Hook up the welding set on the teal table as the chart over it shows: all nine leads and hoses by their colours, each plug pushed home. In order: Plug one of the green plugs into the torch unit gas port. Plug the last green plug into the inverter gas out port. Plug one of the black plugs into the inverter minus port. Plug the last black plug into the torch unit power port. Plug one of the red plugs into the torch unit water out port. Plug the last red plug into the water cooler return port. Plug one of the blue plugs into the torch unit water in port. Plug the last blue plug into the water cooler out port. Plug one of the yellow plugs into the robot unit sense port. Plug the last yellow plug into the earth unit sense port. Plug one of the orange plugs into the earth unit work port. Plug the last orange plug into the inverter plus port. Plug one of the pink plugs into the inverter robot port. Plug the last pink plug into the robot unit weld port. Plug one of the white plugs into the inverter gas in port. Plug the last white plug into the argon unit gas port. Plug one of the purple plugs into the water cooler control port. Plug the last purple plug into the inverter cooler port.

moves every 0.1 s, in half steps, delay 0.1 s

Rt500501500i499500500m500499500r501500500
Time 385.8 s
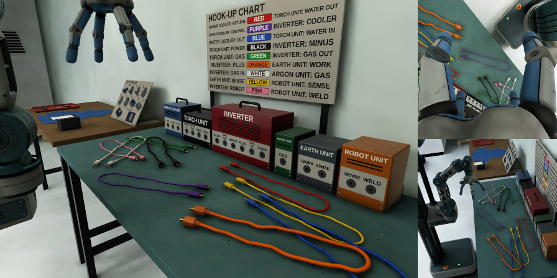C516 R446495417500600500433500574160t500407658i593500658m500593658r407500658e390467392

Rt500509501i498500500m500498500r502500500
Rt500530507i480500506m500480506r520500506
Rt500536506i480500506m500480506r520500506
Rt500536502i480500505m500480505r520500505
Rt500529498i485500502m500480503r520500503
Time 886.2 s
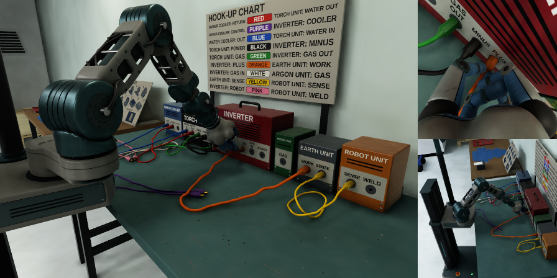C516 R525580495552574543564500423001t500484658i488500630m500504649r523500597e465479427

R511500505
R504500501
R500500500
R500500500
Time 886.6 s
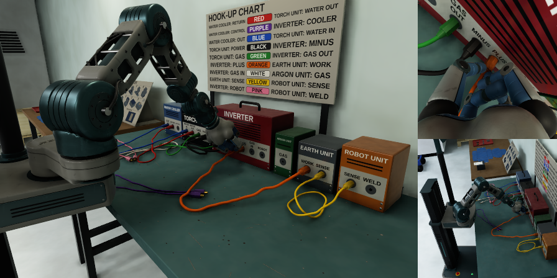C516 R525580495553573543563500422001t500484658i488500630m500504649r523500597e464479427

hold
hold
R502500501t500493498m500506500
Rm500505500
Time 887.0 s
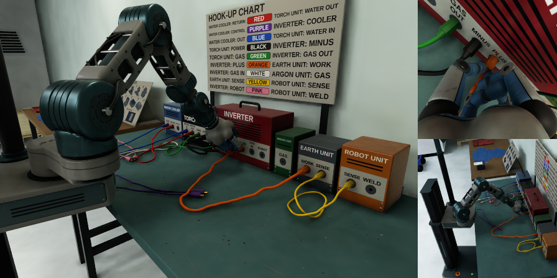C516 R525580495553573543563500422001t500484658i488500630m500504649r523500597e464479427

Rt500493498m500505500
Rt500494500m500510504
Rt500499501m500512506
hold
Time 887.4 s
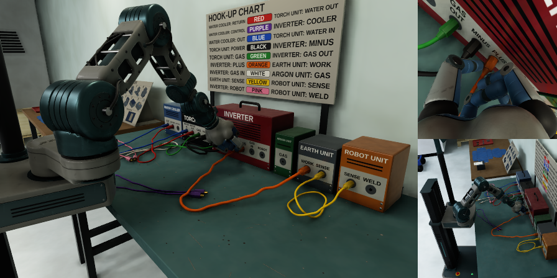C516 R525580495553573543562500422018t500475656i488500630m500512651r523500597e464479427

Rt500503501m500506504
Rm500504503
hold
Rm500502502
hold
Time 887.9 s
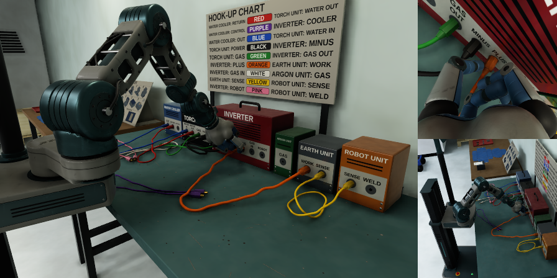C516 R525580495554573543562500422025t500478657i488500630m500522657r523500597e464479427

hold
R490482491
R478464483
R467450473
R461448469
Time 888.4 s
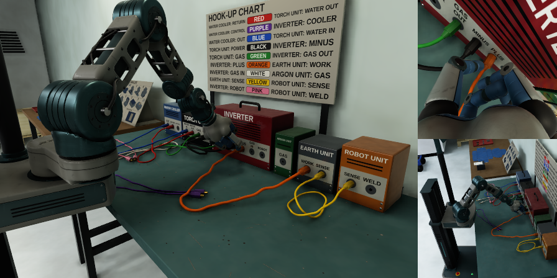C516 R521574492554573543562500422025t500478657i488500630m500522658r523500597e460474423

R462450467
R462452467
R466460472
R472468477
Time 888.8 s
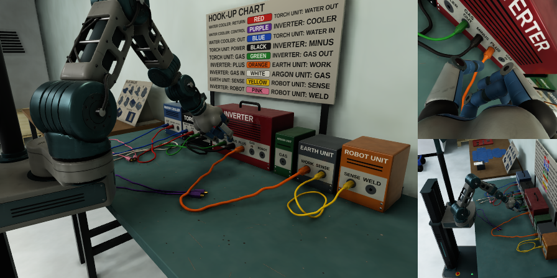C516 R513564485554573543562500422025t500478657i488500630m500522658r523500597e453466413

R485482487
hold
hold
hold
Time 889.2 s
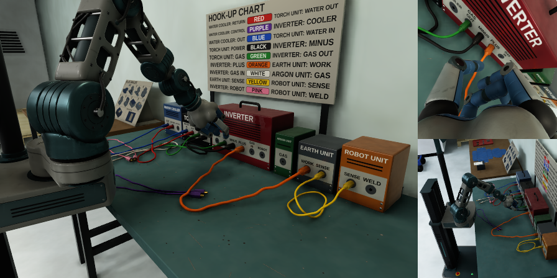C516 R511562483553573543562500422025t500478657i488500630m500522658r523500597e451464411

hold
B501500504
B505500515
B510500531
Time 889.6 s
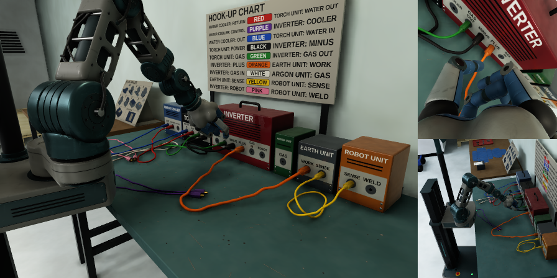C516 R511562484553573543563500422025t500478657i488500630m500522658r523500597e451464411

R500500503 B514501546
B518501558
R497500503 B520501565
R499500501500498500500 B522501568
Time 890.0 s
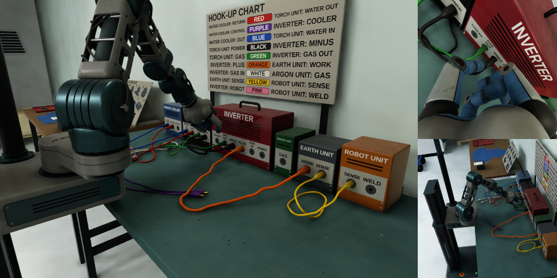C516 R501562507545573552575500434025t500478657i488500630m500522658r523500597e455464425

B522501569
R500500500 B521501565
B518501557
R500500500 B514501545
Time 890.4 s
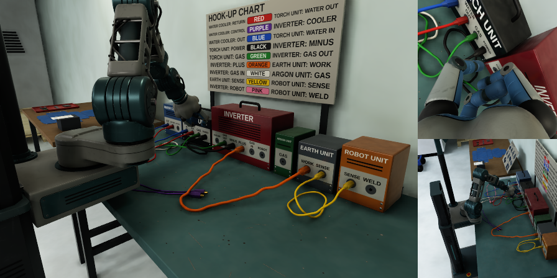C516 R487562529535573559586500449025t500478657i488500630m500522658r523500597e457464437

B510501530
R501498497 B505500514
R503500498500502500500
hold
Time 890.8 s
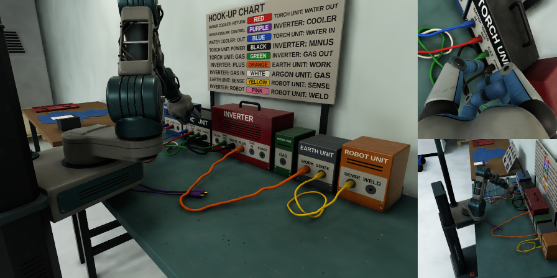C516 R480562537530573562590500456025t500478657i488500630m500522658r523500597e457464446

hold
hold
hold
hold
E488501
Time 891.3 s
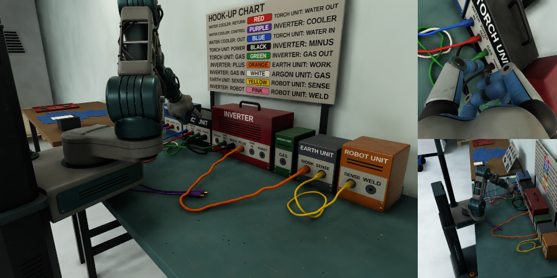C516 R481562537531573561590500455025t500478657i488500630m500522658r523500597e457464446

E462503
E431505
E411507
E411507
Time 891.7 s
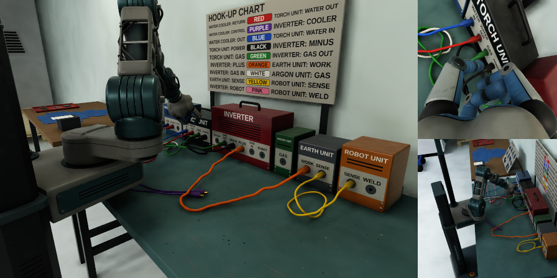C516 R481562537531573561589500455025t500478657i488500630m500522658r523500597e457464446

E433505
hold
hold
hold
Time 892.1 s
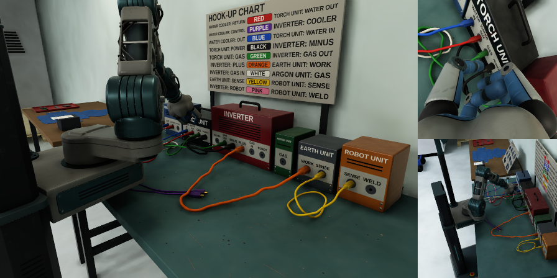C516 R481562537530573561590500455025t500478657i488500630m500522658r523500597e457464446

hold
hold
hold
R497498498
R487488487
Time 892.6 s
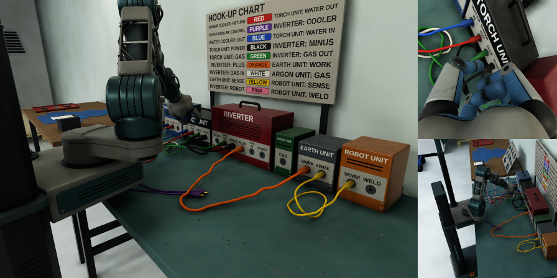C516 R481562537530573561590500455025t500478657i488500630m500522658r523500597e457464446

R477480476497496501500
R477480473493484503500
R481484478488472504500
R484488480485464505500
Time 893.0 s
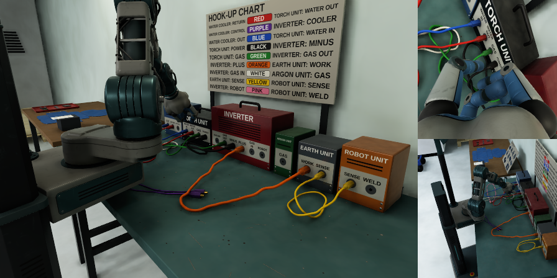C516 R477558532525575561592500462025t500478657i488500630m500522658r523500597e457462441

R481488481485460505500
R478488479483456504500
R476486478482452503500
R473486476480448502500
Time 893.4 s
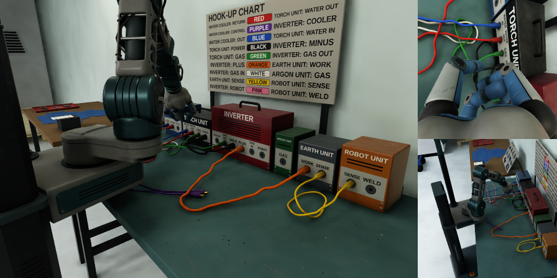C516 R472556528506582557600499490025t500478657i488500630m500522658r523500597e461459434

R471488475481444500500
R468490475482440498500
R466490476485438498500
R464490475488440497500
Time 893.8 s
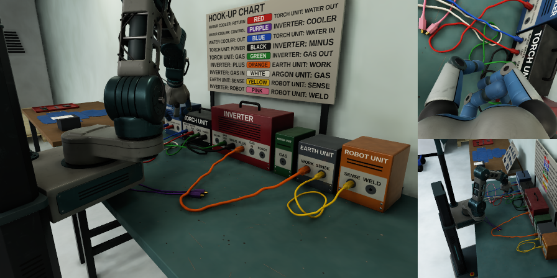C516 R465553522487589545595499530025t500478657i488500630m500522658r523500597e464458433

R466492476489444495500
R466494479490446496500
R467496481493450496500
R469498485495454497500
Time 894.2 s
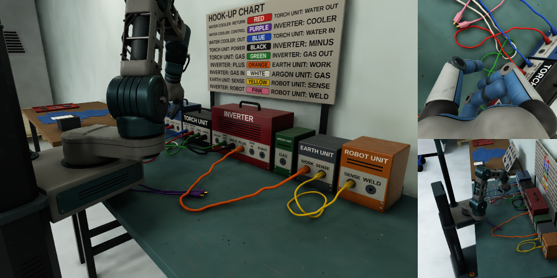C516 R457552517474592529574499568025t500478657i488500630m500522658r523500597e466458436

R469500485497458498500
R468504487498464499500
R464506487498470499500
R452510486499478502500
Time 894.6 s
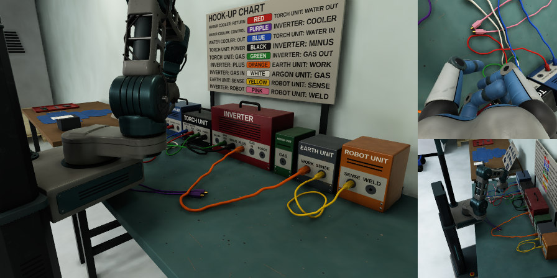C516 R451552514469593521555499583025t500478657i488500630m500522658r523500597e466458438

R444514488499482502500
R450516492500476500500
R460514496500466500500e494516525
R465514499501458503500e499520532
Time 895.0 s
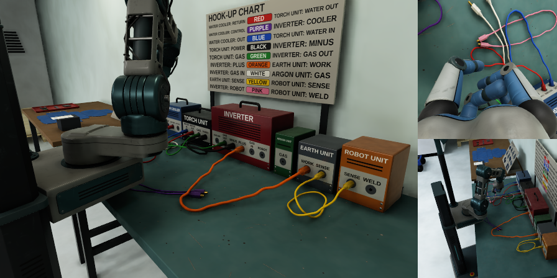C516 R440555511465593514537500593025t500478657i488500630m500522658r523500597e464459442

R462514500501454506500e502516542
R458518502500450507500
R456520506500448507500
R455522505501444510500
